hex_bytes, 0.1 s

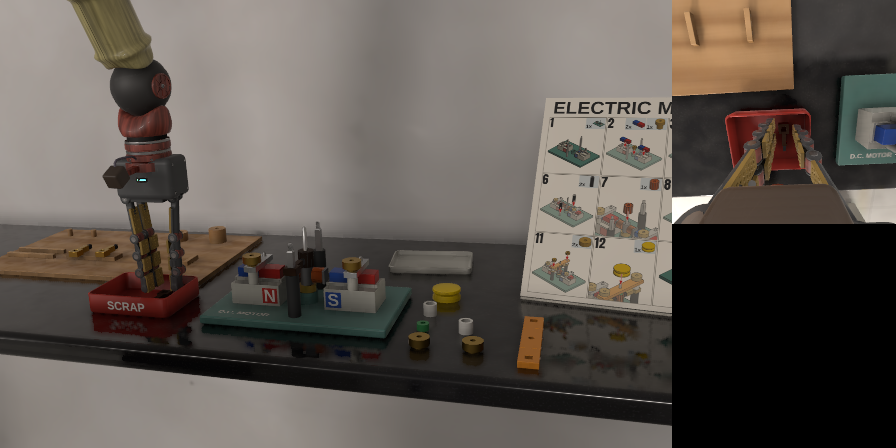R -273 337 1024, 0 100 0, 95 0 -30, 28. Camera 376, -1 26 97, 100 5 0

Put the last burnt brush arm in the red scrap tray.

80281C755800800800CA8
